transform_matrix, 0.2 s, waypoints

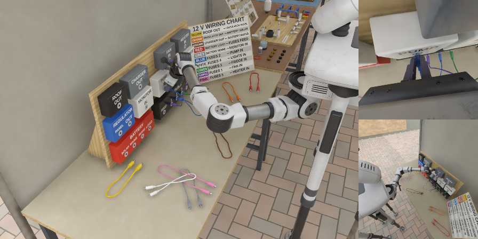R 864 -2 197, 49 -15 -86, 1 -98 17, 12. Base. Camera 145 1166 1051, 39 -69 -61, -88 -46 -4
matrix: 0.871 0.006 0.491 0.864 0.091 -0.985 -0.149 -0.002 0.482 0.174 -0.858 0.197; gripper: 0.012
base: 0.000 0.000 0.000

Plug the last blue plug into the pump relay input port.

matrix: 0.866 0.010 0.500 0.872 0.095 -0.985 -0.144 -0.001 0.491 0.172 -0.854 0.196; gripper: 0.000
